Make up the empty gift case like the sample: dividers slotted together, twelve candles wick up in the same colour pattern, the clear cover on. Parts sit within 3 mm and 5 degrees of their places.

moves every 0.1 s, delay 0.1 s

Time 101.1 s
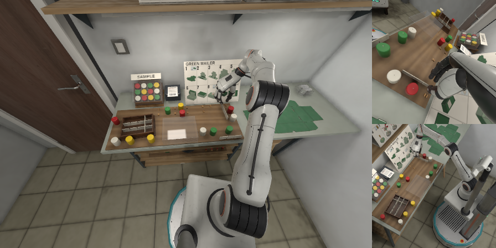C554 R575648414515599499402515488020t521546677i533587679m509587678r486557594l470556584e569565325

hold
hold
hold
hold
R499499498
hold
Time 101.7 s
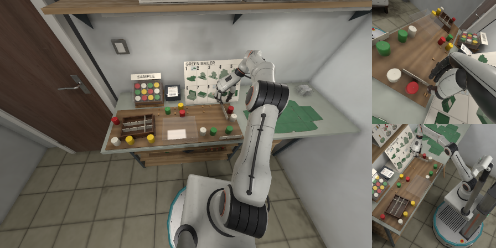C554 R575649414516599500402516488020t521546677i533587679m509587678r486557594l470556584e569565325

hold
hold
R499513499
R498526499
R498529499
R500520499
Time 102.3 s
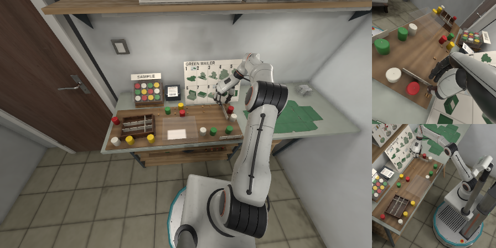C554 R574655414516599500402515488020t521546677i533587679m509587678r486557594l470556584e569566326

R500510499
hold
hold
Rt500504500i500495500m500497500
Rt500506500i500493500m500495500
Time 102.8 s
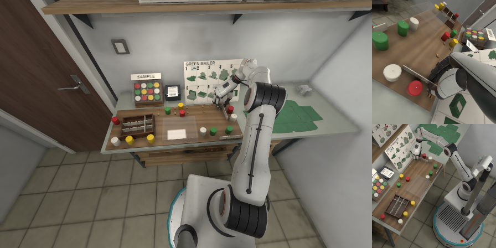C554 R574661414516599500402516488020t521546677i533587679m509587678r486557594l470556584e569567327

Rt500506500i500493499m500495500
Rt500506500i500493499m500495500
Rt500505500i500493500m500495500
Rt500505500i500495500m500495500
Rt500506500i500496500m500495500
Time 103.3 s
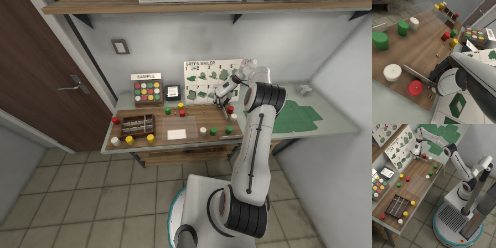C554 R574660414516599500402516488002t522555677i534577679m509579678r486557594l470556584e569567327

Rt500501499i500500499m500495499
Rt500506498i499496499m500498499r500500499
Rt501510496i499494498m500497498r500500496l501501497
Rt501514495i498491497m499497497l501501496
Rm499495497r500500496
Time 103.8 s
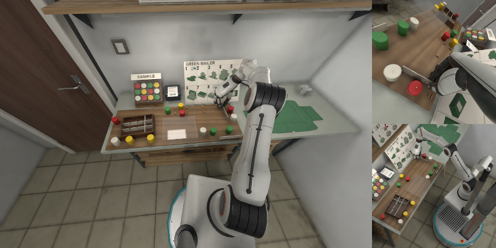C554 R574661414516599500402516488000t522556677i534575678m509577678r486557592l470556582e569567327

Rt501513496m499494497r500500496l501501497
Rr500500496l501501497
Rr500501496l500501497
R500497499r500501496l500501497
R500488499
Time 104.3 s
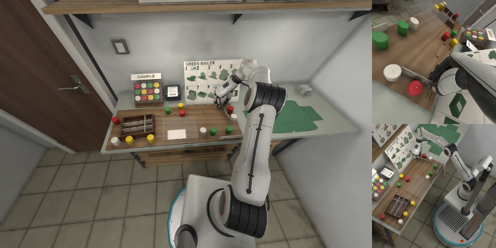C554 R574660414516599500402516488000t521557677i534574678m509577678r486558586l470558577e569567327

R500476498r500501496l500501497
R496462498
R489454498r500501497l500501497
R476458495500499501500r499502498
R463468491500499502500
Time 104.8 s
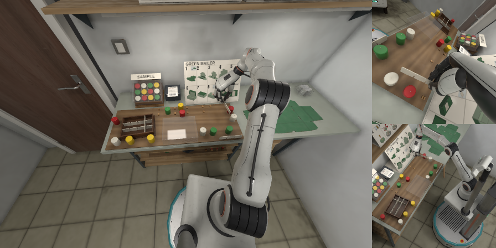C554 R571644414516599501402516488000t521557677i534574678m509577677r486559581l469559573e567562324

R453481488
R448492487500500502500r500502499
R445497487500499503500
R446498486500499503500
R447498485500499504500
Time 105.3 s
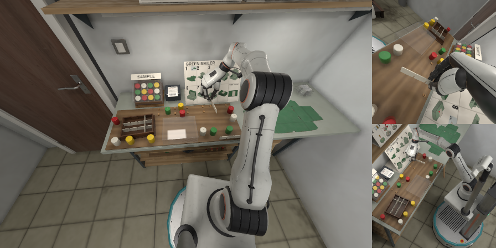C554 R544637408512599501402512487000t521557677i534574678m509577677r486561580l469560572e557552316

R446498485
R448498486501500503500
R447499485501500504500
R449498486501499504500
R449498487501499504500
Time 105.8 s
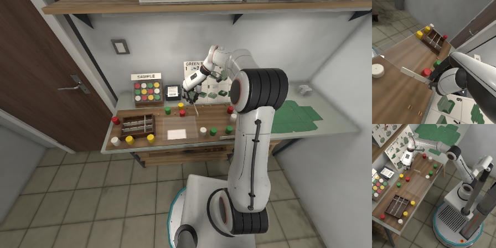C554 R515637401508600502401508486000t521557677i534574678m509577677r486561580l469560572e547545310

R449499487
R449501487501500503500
R447500486501499504500
R448499485501499504500
R447498485501500504500
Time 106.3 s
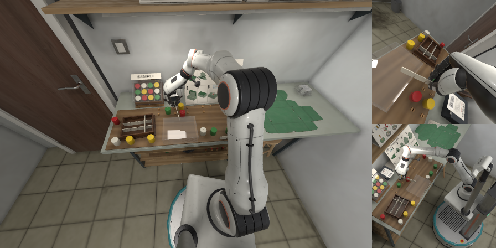C554 R486637395504600503401504485000t521557677i534574678m509577677r486561580l469560572e538544306

R446497485501500504500
R447498485501499504500
R449499486502499504500
R448499486502500504500
R447498486501500504500
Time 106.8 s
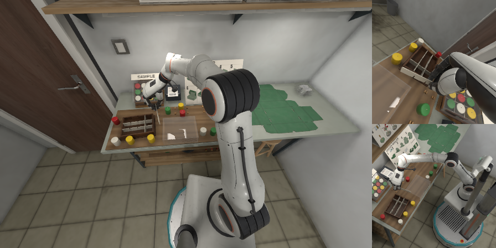C554 R457637388499600504401500484000t521557677i534574678m509577677r486561580l469560572e529544304

R447500486501499504500
R449503487
R454509489501500504500
R463516492
R479519496
